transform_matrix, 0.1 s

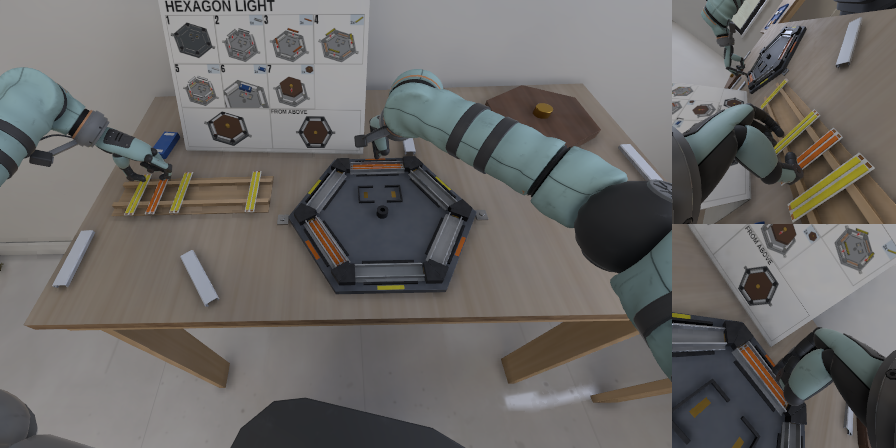R 643 49 53, 0 -1 -100, 92 38 0, 0, tips 18 37 67, 15 40 105, 5 37 62. L 494 475 50, 0 -1 -100, -25 97 -1, 16, tips 14 -19 90, 14 -59 92, 5 -37 62. Base. Head 12 46. Camera 145 20 493, 57 14 -81, 21 -98 -3
right matrix: -0.382 0.924 0.003 0.643 0.924 0.382 -0.005 0.049 -0.006 0.001 -1.000 0.053; gripper: 0.000; thumb: 0.018 0.037 0.067; index: 0.015 0.040 0.105; middle: 0.005 0.037 0.062
left matrix: -0.967 -0.253 0.003 0.494 -0.253 0.967 -0.011 0.475 0.000 -0.012 -1.000 0.050; gripper: 0.016; thumb: 0.014 -0.019 0.090; index: 0.014 -0.059 0.092; middle: 0.005 -0.037 0.062
base: 0.000 0.000 0.000
head: 0.210 0.802

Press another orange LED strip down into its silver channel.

right matrix: -0.382 0.924 0.006 0.644 0.924 0.382 -0.004 0.051 -0.006 0.004 -1.000 0.045; thumb: 0.018 0.038 0.068; index: 0.014 0.040 0.105; middle: 0.005 0.036 0.063
left matrix: -0.976 -0.219 0.000 0.490 -0.219 0.976 -0.004 0.484 0.001 -0.004 -1.000 0.037
